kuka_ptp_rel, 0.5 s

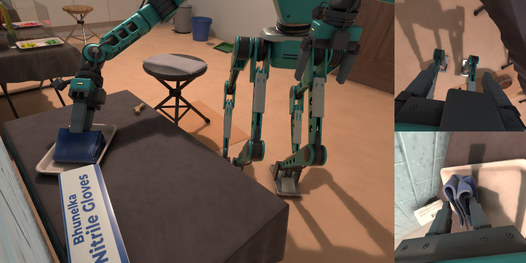R joints -2 47 8 57 -84 36 27, 451 -595 55, 76 4 -65, -64 -3 -76, 36. L joints 67 15 -83 107 69 -97 90, 347 -9 205, 0 0 -100, 0 -100 0, 94. Torso joints 15. Camera 976 -285 432, -83 -2 -56, -6 100 5

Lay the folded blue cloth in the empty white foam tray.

R: PTP_REL {A1 2.99, A2 4.72, A3 -7.99, A4 0.84, A5 -6.93, A6 1.72, A7 13.11}
